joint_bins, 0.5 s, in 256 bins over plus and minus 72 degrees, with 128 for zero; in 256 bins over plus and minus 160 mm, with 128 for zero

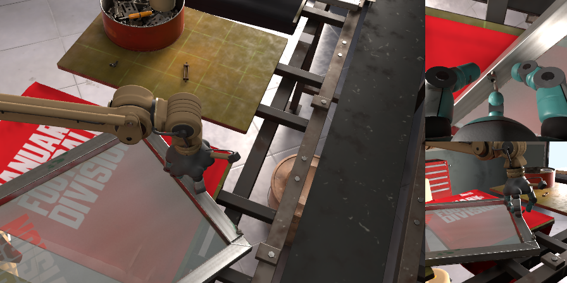R joints 23 80 98 0 84 130, 779 -323 58, 10 -4 -99, -89 -45 -7, 45, tips 0 -33 120, 28 16 120, -29 16 119. Torso joints 228. Camera 542 -850 1001, 27 52 -81, 92 -39 6

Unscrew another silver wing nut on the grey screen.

128 129 127 127 128 134 31 128 138 128 119 123 129 139 122 131 128
